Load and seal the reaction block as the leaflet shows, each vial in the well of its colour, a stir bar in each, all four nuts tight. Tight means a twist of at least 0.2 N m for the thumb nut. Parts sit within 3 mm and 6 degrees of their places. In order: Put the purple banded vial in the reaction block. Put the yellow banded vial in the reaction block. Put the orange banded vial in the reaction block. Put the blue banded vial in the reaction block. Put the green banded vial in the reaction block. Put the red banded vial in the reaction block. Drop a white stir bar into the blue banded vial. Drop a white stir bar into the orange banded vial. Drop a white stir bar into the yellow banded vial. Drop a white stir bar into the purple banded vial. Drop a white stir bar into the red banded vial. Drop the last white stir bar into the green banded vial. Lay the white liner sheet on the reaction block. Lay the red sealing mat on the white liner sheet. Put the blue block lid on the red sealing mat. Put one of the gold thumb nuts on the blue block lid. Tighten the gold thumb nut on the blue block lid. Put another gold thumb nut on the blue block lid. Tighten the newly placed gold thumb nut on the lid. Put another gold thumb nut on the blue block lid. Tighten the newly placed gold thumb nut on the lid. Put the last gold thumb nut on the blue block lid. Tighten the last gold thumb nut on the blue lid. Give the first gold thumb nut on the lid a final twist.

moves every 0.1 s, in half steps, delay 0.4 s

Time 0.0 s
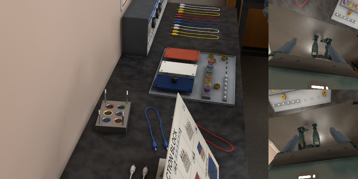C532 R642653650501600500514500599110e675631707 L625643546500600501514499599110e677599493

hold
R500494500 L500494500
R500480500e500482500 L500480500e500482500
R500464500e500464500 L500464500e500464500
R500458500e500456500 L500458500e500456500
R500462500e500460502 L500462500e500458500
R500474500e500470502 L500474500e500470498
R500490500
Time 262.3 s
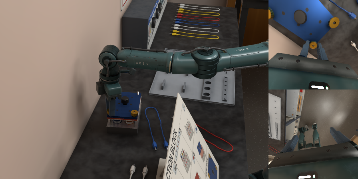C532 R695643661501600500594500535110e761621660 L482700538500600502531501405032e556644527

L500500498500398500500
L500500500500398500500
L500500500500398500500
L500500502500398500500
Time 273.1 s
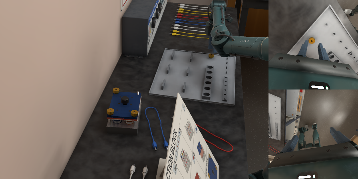C532 R695643661501600500594500535110e761621660 L597709685501600500530499405034e591666610

hold
L496508500
L494516500
L494528500
L496534500
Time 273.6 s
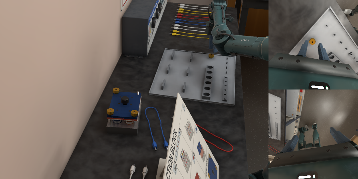C532 R695643661501600500594500535110e761621660 L597709685501600500530499405034e592665611

L498532500
L500522502
L500510502502500500500
L500504500
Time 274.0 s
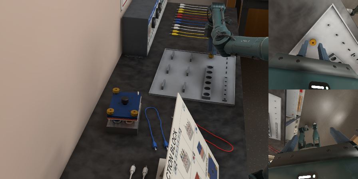C532 R695643661501600500594500535110e761621660 L596713685501600499530499405034e593666611

hold
L500500500500500500484
hold
hold
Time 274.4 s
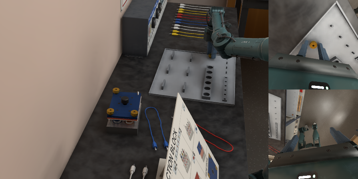C532 R695643661501600500594500535110e761621660 L596717686501600500530500405034e593668611

hold
hold
hold
L500490500500500500494
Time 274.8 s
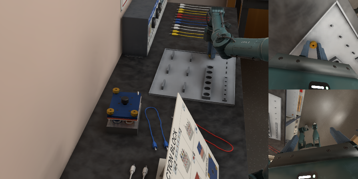C532 R695643661501600500594500535110e761621660 L596717686501600500530500405024e593668610

L500476498
L492462496500498500500
L480454493500494500500
L451450484500490500500
L425452473500486500500
L400458462498478500500
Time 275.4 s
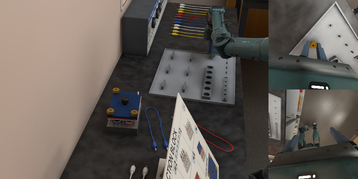C532 R695643661501600500594500535110e761621660 L596715685501600500530500405024e593668610

L388464454498472500500e447476464
L382470451500468500500
L382474447500466500500
L384480442500462500500
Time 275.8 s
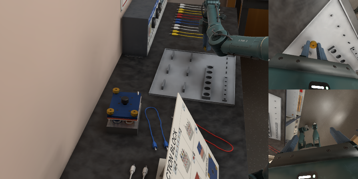C532 R695643661501600500594500535110e761621660 L586705682501600500536500407024e586664608

L385484436500458502500
L389490428500456502500
L395494418500452500500
L408498407500450500500
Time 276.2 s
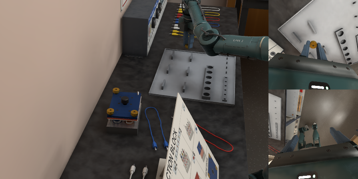C532 R695643661501600500594500535110e761621660 L561698672501600500557499418024e576660599

L422498397498446500500
L438500386498444500500
L453502380500442500500e464512389
L463500373500440500500e469504379
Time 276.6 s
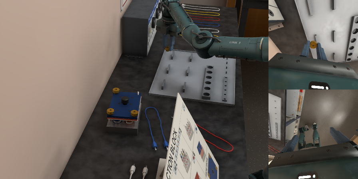C532 R695643661501600500594500535110e761621660 L538696656501600501581500441024e567658589

L469496373500438498500
L469494377500438498500
L467492379500436498500
L467490383500436498500
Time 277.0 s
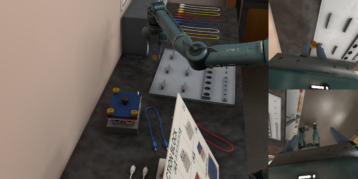C532 R695643661501600500594500535110e761621660 L523696632500600501598500480024e559661568

L466488389498438500500
L466486403498444500500
L469486421500452500500
L476490443500464500500
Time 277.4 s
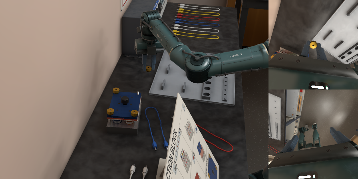C532 R695643661501600500594500535110e761621660 L516695605501600501596499527024e555658543

L482492461500474500500
L487496470500482500500
L489496476500486500500
L491496478500488500500
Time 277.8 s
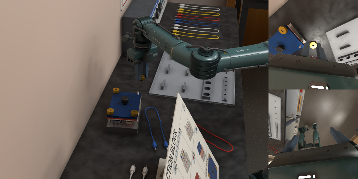C532 R695643661501600500594500535110e761621660 L508692584501600501577499564024e557642526

L491496480500488500500
L491496482500488500500
L493498486500490500500
L496500490
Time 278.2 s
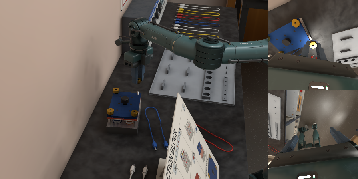C532 R695643661501600500594500535110e761621660 L505691577500600501566499575024e558634523

hold
hold
hold
hold
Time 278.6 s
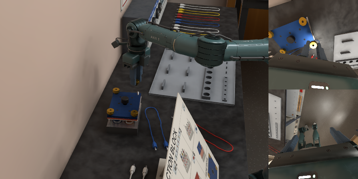C532 R695643661501600500594500535110e761621660 L504690573501600501559499581024e559631522

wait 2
L506506498
L512512492
L514516489
L514520489
L508520494
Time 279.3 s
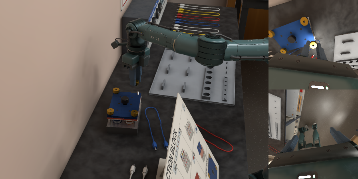C532 R695643661501600500594500535110e761621660 L503691572500600501559499581024e559631522

L502514498
L502514500
L500516500
L500516500
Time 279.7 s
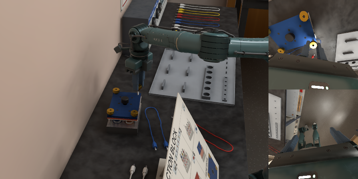C532 R695643661501600500594500535110e761621660 L506695570500600501559499581024e560627520

L502514500500500498500
L502506500
L502502500
hold
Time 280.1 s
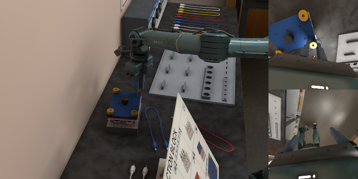C532 R695643661501600500594500535110e761621660 L506698570500600501559499581024e560627520

hold
L502500500500546500505
L502500500500592500500
L502500500500610498500
L502500502500612498500
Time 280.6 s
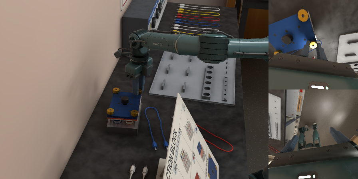C532 R695643661501600500594500535110e761621660 L506699570500600501558499581024e560628520

L502500502500612500500
L502500502500612500500
L502500502500614500500
L502500502500614500500
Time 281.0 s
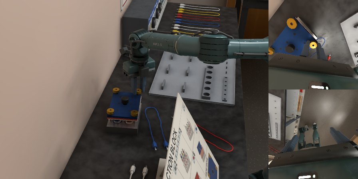C532 R695643661501600500594500535110e761621660 L506699570500600501591499540024e560628520

L502500502500612500500
L502500502500612500500
L502500502500614500500
L502500502500612500500
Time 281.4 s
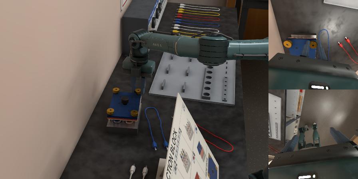C532 R695643661501600500594500535110e761621660 L506699570500600501592500460024e560629519

L502500502500612500500
L502500502500598498500
L502500500500520498500
L502502500500438500515
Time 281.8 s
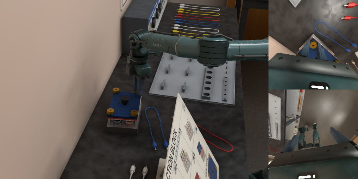C532 R695643661501600500594500535110e761621660 L506699570500600501532501405024e560630519

L502502500500396500511
L500500500500388500500
L498498500500388500500
L500498500500388500500
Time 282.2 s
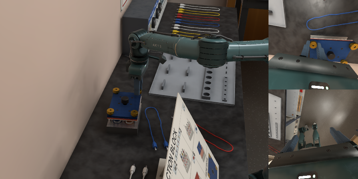C532 R695643661501600500594500535110e761621660 L506699570501600501478501402024e560631519

L500500500500386500500
L500500500500388500500
L500500500500390500500
L500500500500388500500
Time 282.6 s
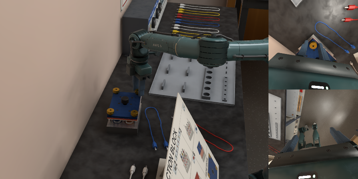C532 R695643661501600500594500535110e761621660 L506699570500600501554500416035e560630519

L500500500500386500500
L500500500500388500500
L500500500500388500500
L500500500500388500500
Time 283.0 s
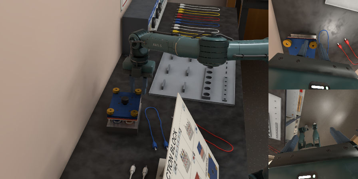C532 R695643661501600500594500535110e761621660 L506699570500600501599500484035e560630519

L500500500500388500500
L500500500500388500500
L500500500500388500500
L500500500500388500500
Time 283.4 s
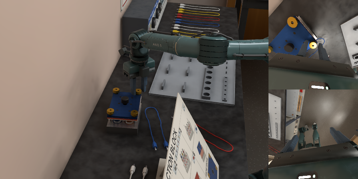C532 R695643661501600500594500535110e761621660 L506699570501600500578499563035e560629520

L500500500500388500500e502490502
L500500500500388500500
L500500500500388500500
L500500500500388500500
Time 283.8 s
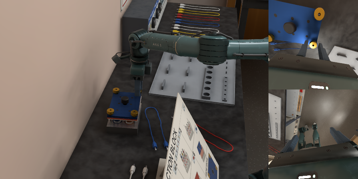C532 R695643661501600500594500535110e761621660 L506699570501600500506500600035e560629520

L500500500500390500500
L500500500500396502500
L500500500500434502500
L500500500500476500500
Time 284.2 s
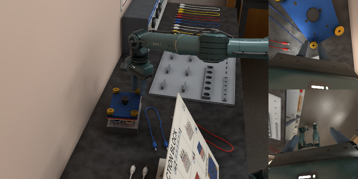C532 R695643661501600500594500535110e761621660 L506699570501600501429500571035e560628521

hold
hold
L500500500500546500484
L500500500500592500500
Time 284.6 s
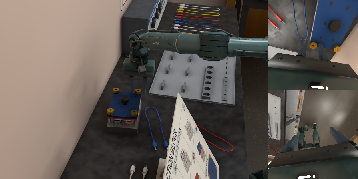C532 R695643661501600500594500535110e761621660 L506699570500600501400500509035e560626521

L500500500500610500500
L502500500500612500500
L502500500500612500500
L502500502500612500500
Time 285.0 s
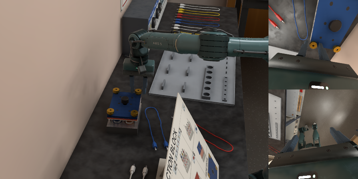C532 R695643661501600500594500535110e761621660 L506699570501600501402500520031e560627521

L502500502500612500500
L502500500500610498500
L502500500500612498500
L502500500500612500500
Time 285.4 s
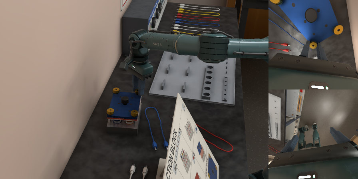C532 R695643661501600500594500535110e761621660 L506699570500600501449499586025e560628520

L502500502500610500500
L502500502500610500500
L502500500500612500500
L502500500500612500500
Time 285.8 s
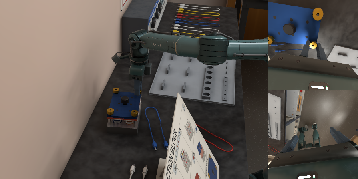C532 R695643661501600500594500535110e761621660 L506699570501600501530499595025e560629520

L502500500500612500500
L502500502500612500500
L502500502500612500500
L502500502500610500500
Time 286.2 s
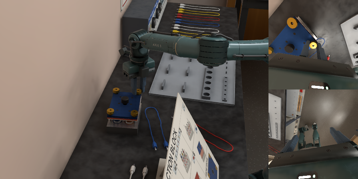C532 R695643661501600500594500535110e761621660 L506699570501600501590499543025e560630519

L502500500500612500500
L502500500500612500500
L502500502500610500500
L502500502500610500500
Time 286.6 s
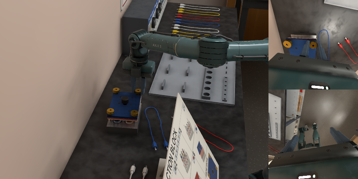C532 R695643661501600500594500535110e761621660 L506699570501600501592500461025e560631519

L502500502500612500500
L502500500500598500500
L502500500500520500500
L502500502500436500515
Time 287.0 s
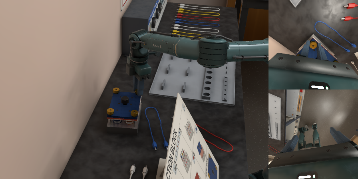C532 R695643661501600500594500535110e761621660 L506699570500600501534501406025e560631519

L502500502500394500510
L500500500500386500500
L498500498500386500500
L498500498500386500500
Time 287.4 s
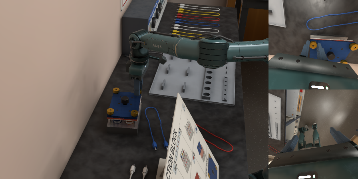C532 R695643661501600500594500535110e761621660 L506699570500600501479501402025e560631519

L500500500500388500500
L500498500500388500500
L500498500500390500500e502488502
L500500500500388500500
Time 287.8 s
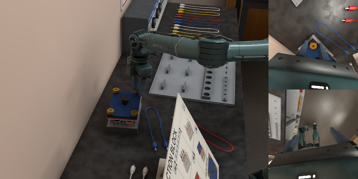C532 R695643661501600500594500535110e761621660 L506700570500600501556500417035e560631519

L500500500500388500500
L500500502502388500500
L500500500502388500500
L500500500500388500500
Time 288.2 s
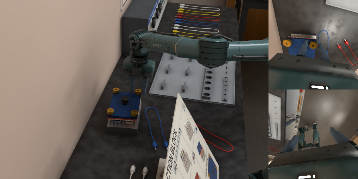C532 R695643661501600500594500535110e761621660 L506699570500600500599500486035e560630520

L500500500500388500500
L500502500500388500500
L502500500500388500500
L500500500500388500500
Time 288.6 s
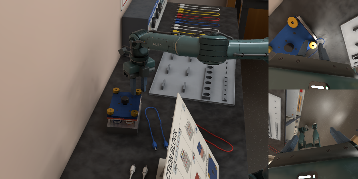C532 R695643661501600500594500535110e761621660 L506699570500600501577499564035e560629520

L500500500500388500500
L500500500500388500500
L500500500500388500500
L500500500502390500500
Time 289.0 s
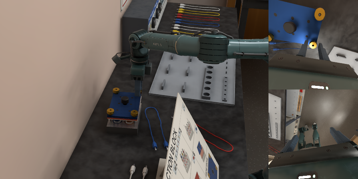C532 R695643661501600500594500535110e761621660 L506699570500600501504499600035e560628520

L500500500502390500500
L500500500500396500500
L500500500498434500500
hold
